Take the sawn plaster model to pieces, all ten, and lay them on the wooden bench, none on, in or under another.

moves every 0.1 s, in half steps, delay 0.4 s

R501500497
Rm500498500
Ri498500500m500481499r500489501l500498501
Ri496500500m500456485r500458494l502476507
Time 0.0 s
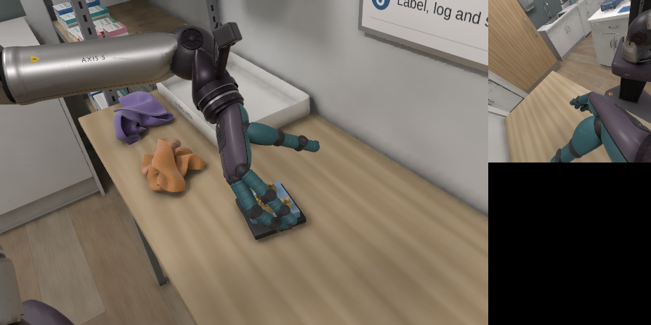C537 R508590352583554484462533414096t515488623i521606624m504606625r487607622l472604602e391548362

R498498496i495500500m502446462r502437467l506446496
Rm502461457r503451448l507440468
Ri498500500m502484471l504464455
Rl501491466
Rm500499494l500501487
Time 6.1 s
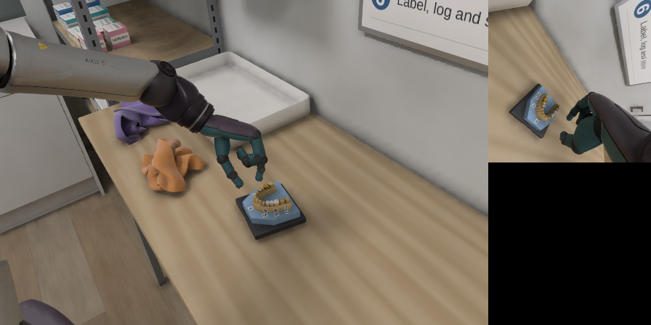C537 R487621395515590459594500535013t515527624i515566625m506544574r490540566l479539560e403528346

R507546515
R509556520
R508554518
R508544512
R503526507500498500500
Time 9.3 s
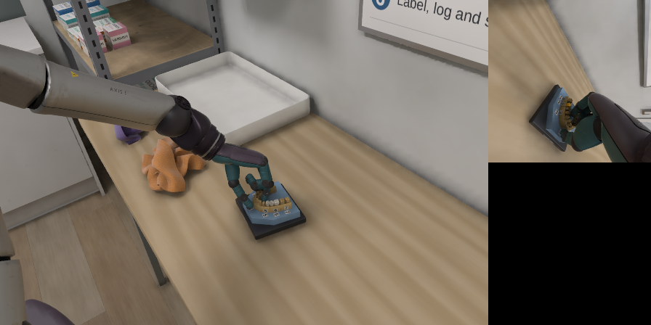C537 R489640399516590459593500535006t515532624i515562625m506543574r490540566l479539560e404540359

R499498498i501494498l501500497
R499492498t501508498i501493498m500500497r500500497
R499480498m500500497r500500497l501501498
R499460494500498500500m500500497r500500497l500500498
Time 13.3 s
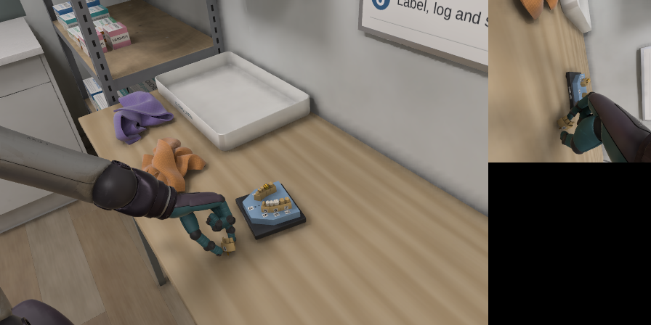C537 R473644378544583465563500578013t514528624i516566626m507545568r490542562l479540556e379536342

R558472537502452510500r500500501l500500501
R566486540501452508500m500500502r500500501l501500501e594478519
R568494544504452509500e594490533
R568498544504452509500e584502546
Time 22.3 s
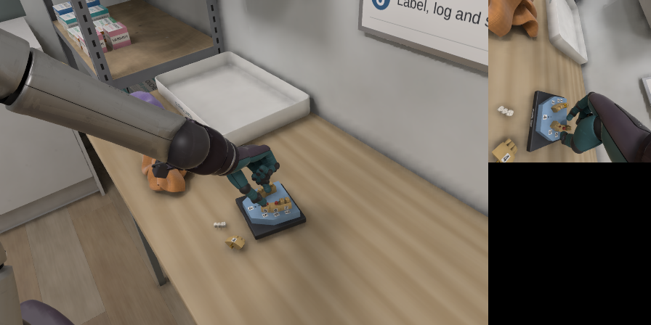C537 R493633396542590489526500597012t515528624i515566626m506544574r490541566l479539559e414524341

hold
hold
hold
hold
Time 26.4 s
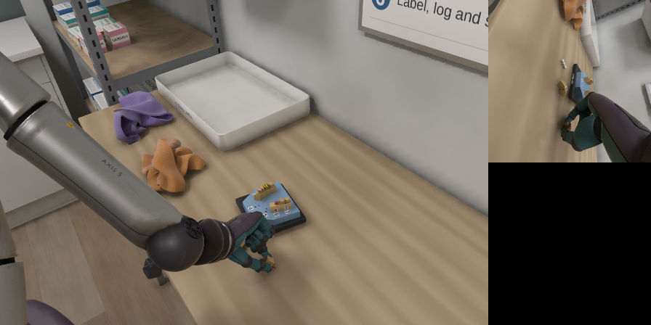C537 R492648368556583497505500600005t515533624i516560627m506544564r490542558l478542552e410537358

Rt500499500i500504500m500499507r500500504l500499502
Rr500500504l500500502
R501486497m500501504r500500502l500500502e491492489
R501462497i500499500m500500502r500500502
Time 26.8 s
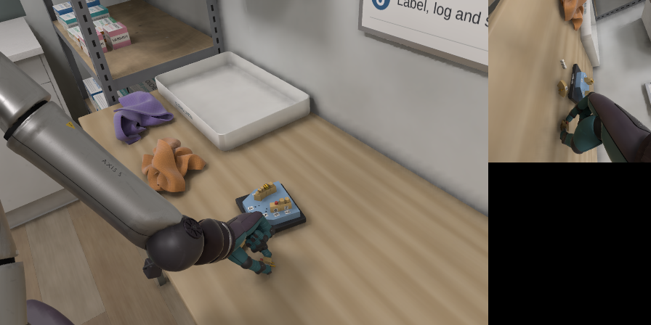C537 R492648368556583497505500600014t515526624i515566626m506544566r490542559l478540554e410537358

R500432504501496502500m500500502r500500502l501500502
R502404514501490506500
R510404542500482511500m500500502r500499501l501500502e527406361
R522426578499478513500r500499501e539444417
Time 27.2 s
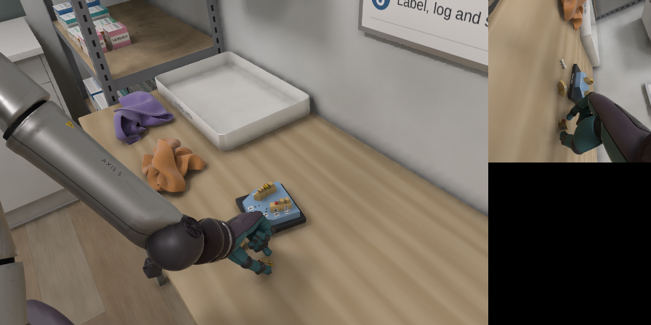C537 R492646368556583497505500600013t515527624i515567626m507544572r490542563l478540556e409535356

R529456608499478513500e539490489
R531478627498478514500r500499501l500499501e537520543
R526498616499480513500
R519514586500484511500
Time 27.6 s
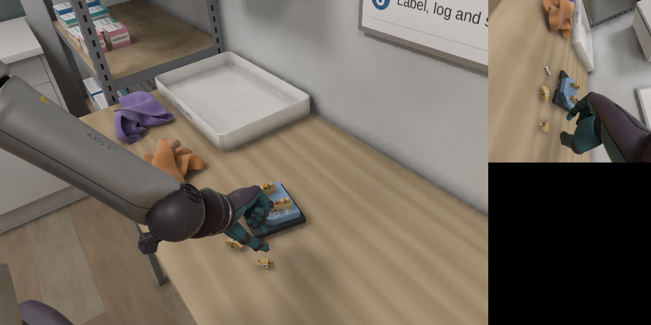C537 R493633374552586502497500600013t515527624i515567626m507543574r490541565l479540559e412522337

R510520551
R504516524
hold
hold
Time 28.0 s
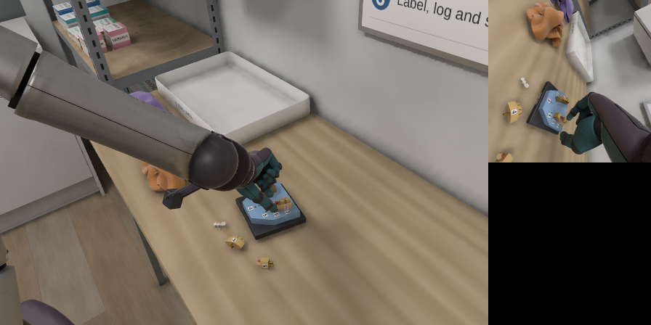C537 R497631392545589506487500599013t515527624i515567626m507543574r490540566l478539560e417525344

hold
hold
R500512496
R500526496
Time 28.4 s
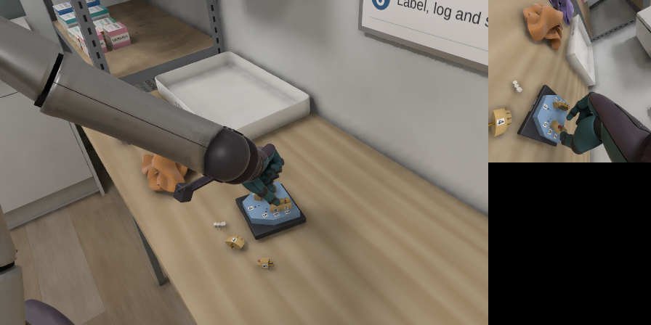C537 R497633396544590507485500599013t515527624i515567626m507543574r490540566l478539560e419527348

R500538496
R501538497
R500528496500500500500
hold
hold
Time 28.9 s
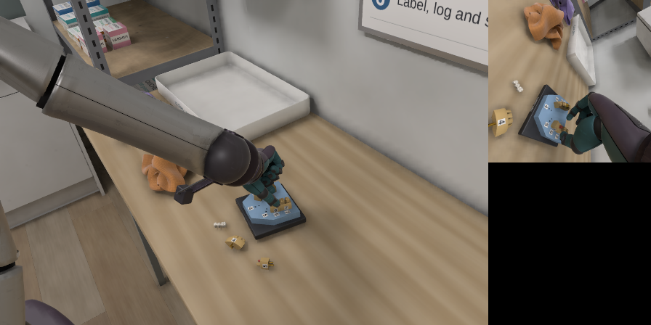C537 R497636396544590507485500599013t515527624i515567626m507543574r490540566l478539560e419529350

hold
hold
Rt500504500i500494500
hold
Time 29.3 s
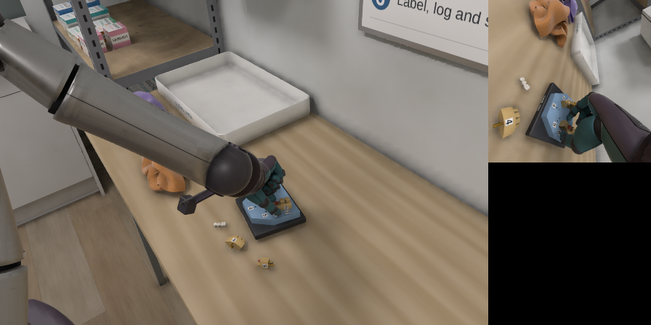C537 R497640395544590507485500599013t515527624i515567626m507543574r490540566l478539560e420531353

Rt500504500i500493499
Rt500504500i501493500
hold
Rt500501500i500498499
R501500497t501505498i501494497m500500498r500500498l501500498
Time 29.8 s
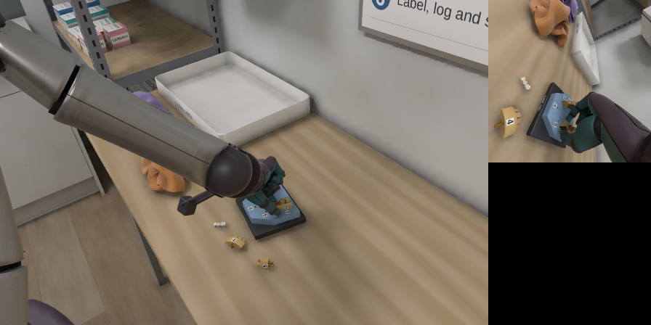C537 R497640395544590507485500599007t515531624i515561626m507543574r490540566l478539560e420531353

Rt501507498m500500497r500500497
R501496497t501508498i501492498m500500497r500500497l501500497
R499488498m500500497r500500497
R501476497m500500497r500500497l501500497
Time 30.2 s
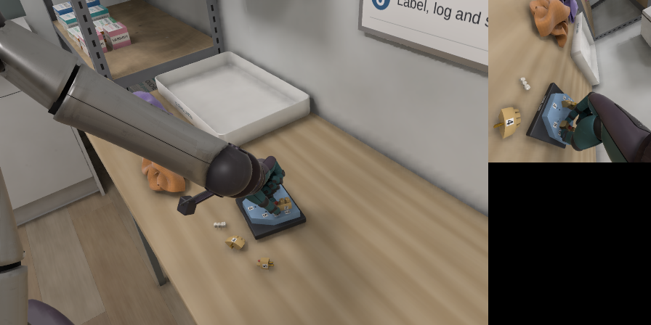C537 R497640396544590507485500599005t515532625i516559626m507543574r490540566l478539560e420531353

R501460497m500500497r500500497
R512450484499500498500
R533448461502498495500m500500497r500501498l500501498e504476465
R556460435502498490500e521486478
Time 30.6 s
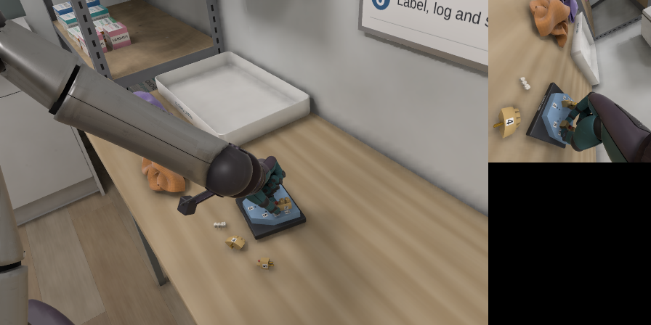C537 R497639396544590507484500599004t515533624i516558626m507543570r490540562l479539556e420530352

R575476414501496488500e539496494
R579500408502496486500m500501498r500501499l500501499e553510511
R574526410502496486500
R552556426503498488500
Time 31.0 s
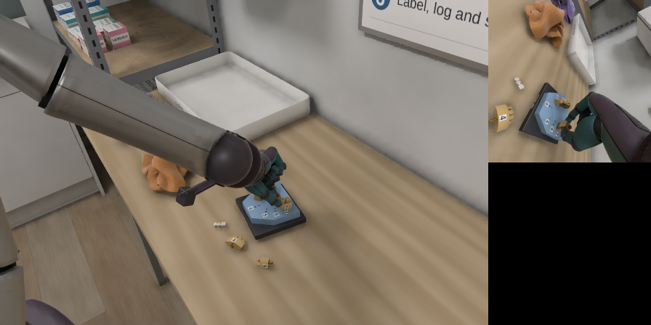C537 R500632393545589508484500599004t515532624i516558626m507544567r490540559l479540553e421527347

R524580450501498488500r499501499
R496584471
R473568484
R463546486500500496500
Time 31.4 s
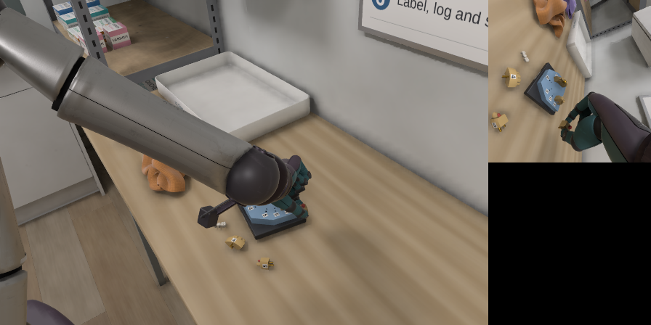C537 R512633379552585510482500598004t515532624i516558626m507545565r490541558l479541552e430529350

R459528488
R467516491
hold
hold
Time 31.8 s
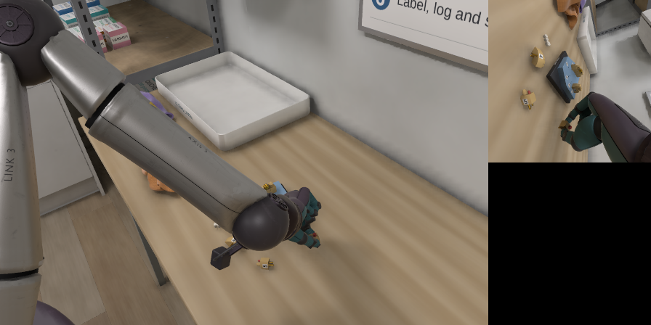C537 R512645375555583510481500598004t515532624i516558626m507545565r490542558l479541552e434536356

R497502497
hold
hold
Rt501505499i501494498
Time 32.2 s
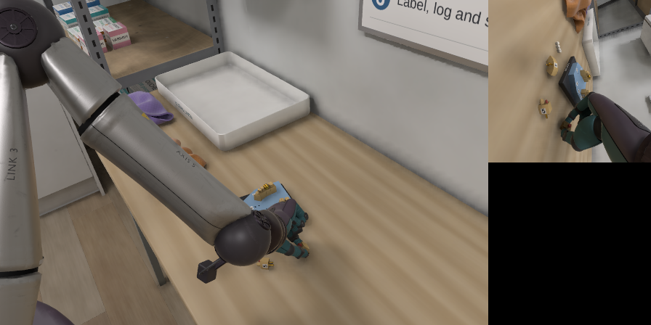C537 R507647374556582511481500598004t515533624i516558626m507545565r490542558l479541552e433536357

Rt500502500i500498500
Rt500499500i500501500
Rt501497500i500503500
Rt501495500i500505500
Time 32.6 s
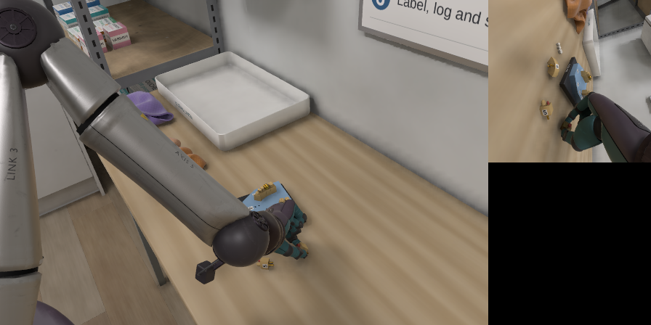C537 R507647374556582510481500598004t514533624i516558626m507545565r490542558l479541552e432536357

Rt501494500i499508499m500498503r500498503l500499503
Rt500498500i499505499m500498504r501497504l500499504
Rm500500503r500499506l500499502
R501496497t500501500m500500502r500500504l500500502
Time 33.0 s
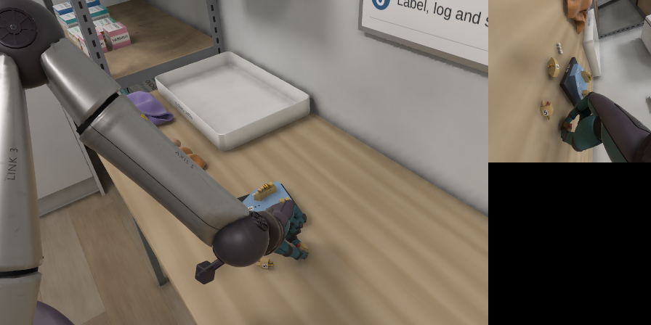C537 R507648374556582510481500598008t514530624i516561626m507545565r490542558l479541552e433536357

R501478497m500500502r500501503e491488489
R500454500501500502500r500500502e479468468
R498424505500498504500m499500502l500500502e467446440
R497404517500498509500m499500502r500500501e462434421
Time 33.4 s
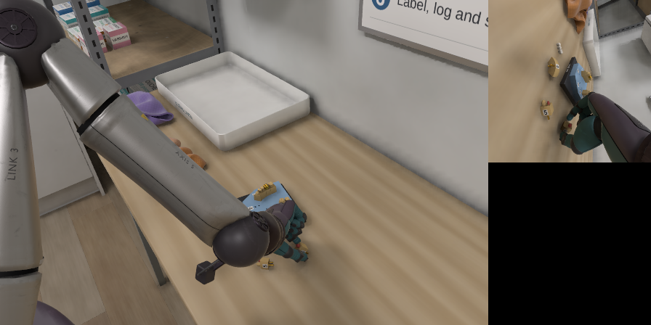C537 R507648374556582510481500598013t515527624i515567625m507543568r490540563l478540555e433536357

R493412547497496512500m500500502e461448432
R487434578498496514500m500500502l501500501e465470461
R482462602496496515500m500500502e474496496
R479484610498496514500e482512519
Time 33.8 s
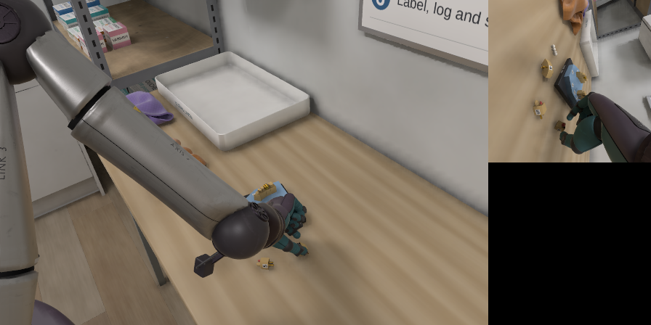C537 R507640374555583511481500598013t515527624i515567625m506543570r490540565l478540558e428529350

R483504589499498512500m500501502l500499501
R487518559
R493518529
hold
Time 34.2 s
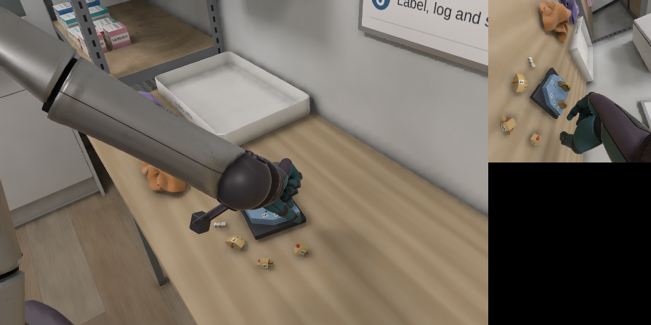C537 R505631386548587510478500598013t515527624i515567625m506542573r490540566l479540559e424526346

hold
hold
hold
hold
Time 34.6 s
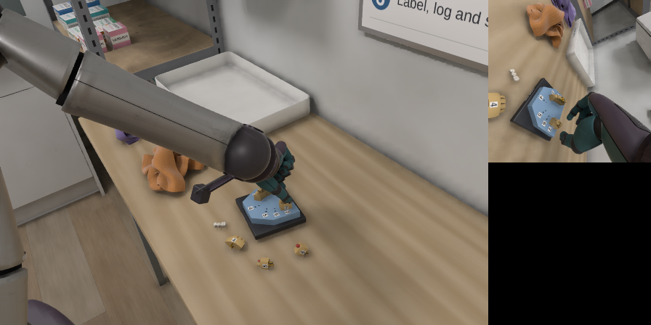C537 R503633396544589510478500598013t515527624i515567625m506543574r490540566l478539560e424529350

hold
hold
R500498496
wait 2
R500512496
R500528496
R500538496
R501540497
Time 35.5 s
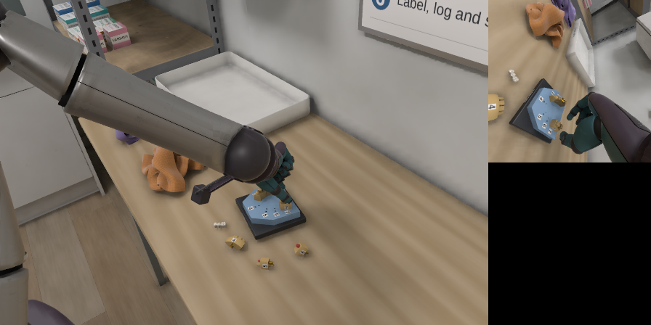C537 R503633397544589510478500598013t515527624i515567625m506543574r490540566l478539560e424529350

R499528498
R499514498500500500500
hold
hold
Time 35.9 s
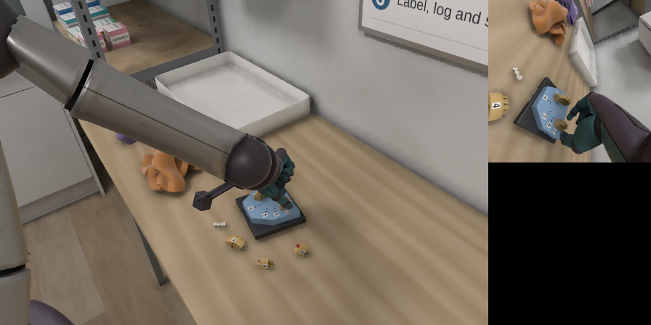C537 R503638396544589510478500598013t515527624i515567625m506543574r490540566l478539560e425532353

hold
Rt500505500i500496500
hold
Rt500505500i500496500
Rt500504500i500496500
Rt500504500i500496500
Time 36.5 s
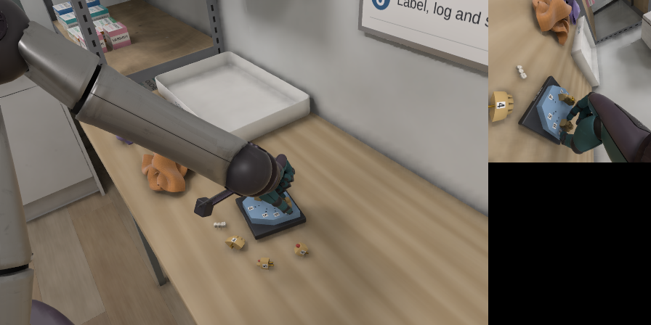C537 R503640396544589510478500598013t515527624i515567625m506543574r490540566l478539560e426533355

Rt500505500i500496500
Rt500502499i500498499
R501500497t501506498i501494498m500500498r500500498l501501498
R501496497t501507498i501493498m500500497r500500497
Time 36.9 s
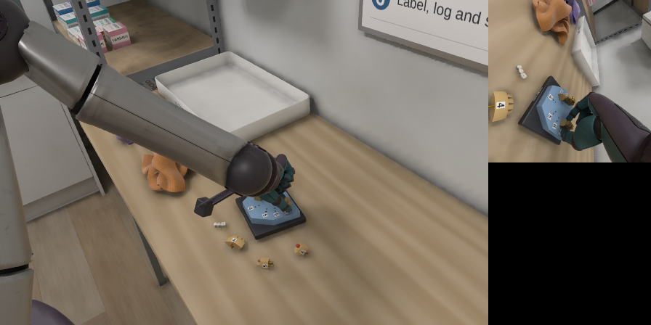C537 R503640396544589510478500598005t515533625i515562625m506543574r490540566l478539560e426533355

R501490497t501508498m500500497r500500497l501500497
R501474497m500500497r500500497l500500498
R501456497m500500497r500500497l500500498
R520446487501496497500t500507498m500500497r500500497l500500498
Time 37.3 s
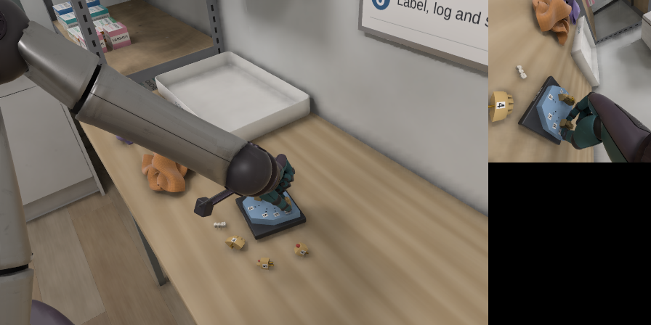C537 R503640396544589510478500598003t515534624i516560625m506544573r490540565l479539559e426533355

R551448473502494495500
R585462455502490490500i501493498m500500497r500501498l500501498e547506503
R609480445504488489500e571522516
R617500439503486488500e588536526
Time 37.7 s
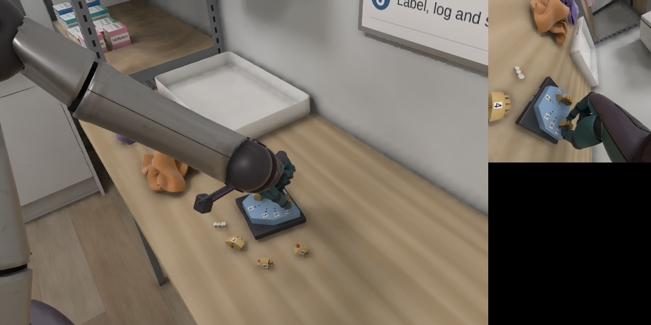C537 R503636396544589510478500597003t515535624i515561625m507544569r490540561l479540556e425530351

R614520436505486487500m500501498r500501499l500501499e601546525
R589546445505486487500
R552576459505486487500
R512586473
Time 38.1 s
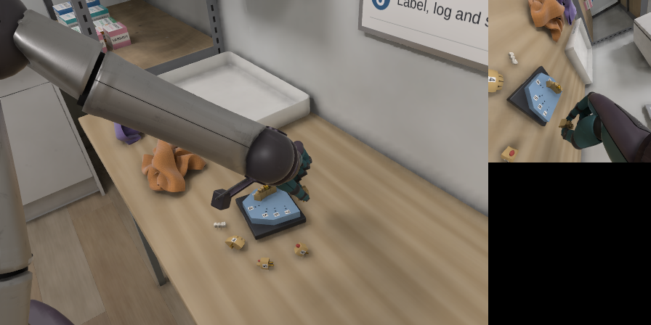C537 R516630391548587514473500596003t515535624i515561625m507544566r490541559l478541553e434532352

R479574479501494493500
R465552481
R461532480
R467518484
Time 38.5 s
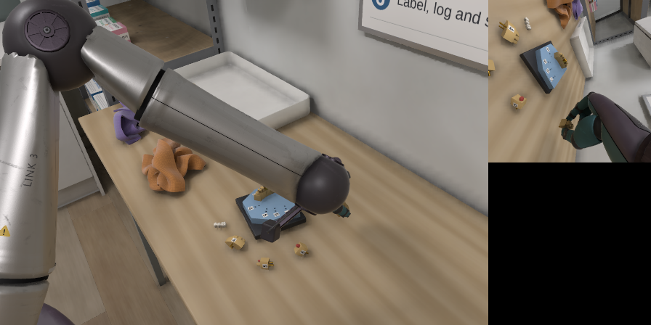C537 R529638383552583520465500594003t515535624i515561625m507545565r490542558l478541553e448540356

hold
hold
hold
Rt503506498r499501499
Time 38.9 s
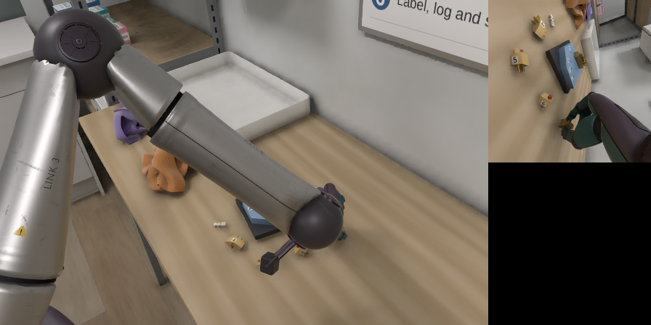C537 R524646380554582521464500593003t514535624i515561625m507545565r490542558l478541553e448541358

hold
hold
Rt501504499i501497499
Rt500501500i500501500r501500500
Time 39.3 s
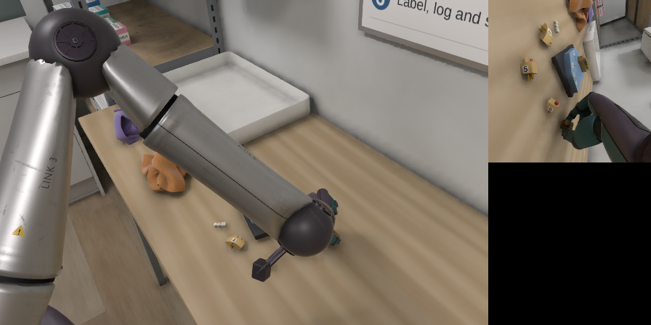C537 R523647379554582521464500593003t514535624i516560625m507545565r490542558l478541553e448541358

Rt500498500i500502500
Rt500496500i499504500
R499500498t500494500i499505500m500500502r500499502l500500502
Ri499503500m500499505r500498503l501498503
